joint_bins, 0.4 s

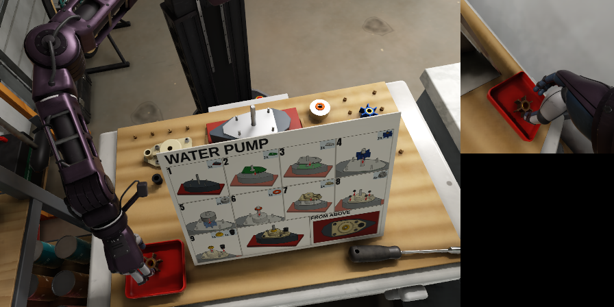R joints 94 66 -120 60 102 -31 4, 555 -509 77, 0 0 -100, 98 -20 0, 45, tips 12 11 105, 19 68 105, 6 68 105, -8 34 55, -18 33 50. Torso joints 692. Base. Camera 775 -346 737, -44 16 -88, 52 85 -11

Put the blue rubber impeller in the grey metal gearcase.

181 185 123 233 39 82 205 142 128 128 128 128 128 128 128 128 128 128 128 128 128 128 128 128 128 128 128
